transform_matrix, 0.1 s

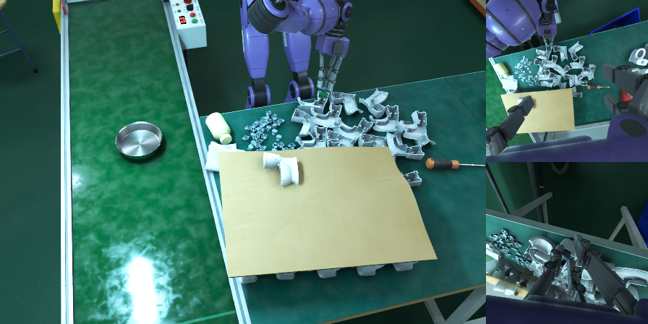R 410 38 58, 44 -24 -87, 12 97 -21, 16. L 558 126 502, 0 0 -100, 0 100 0, 128. Camera 1582 -552 1185, -61 16 -78, 23 97 1
right matrix: -0.891 0.116 0.439 0.410 0.008 0.970 -0.241 0.038 -0.454 -0.212 -0.866 0.058; gripper: 0.016
left matrix: -1.000 0.001 -0.001 0.558 0.001 1.000 0.002 0.126 0.001 0.002 -1.000 0.502; gripper: 0.128

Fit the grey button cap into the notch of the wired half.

right matrix: -0.891 0.117 0.439 0.412 0.008 0.970 -0.241 0.037 -0.454 -0.211 -0.866 0.056; gripper: 0.014
left matrix: -1.000 0.001 -0.001 0.558 0.001 1.000 0.002 0.126 0.001 0.002 -1.000 0.501
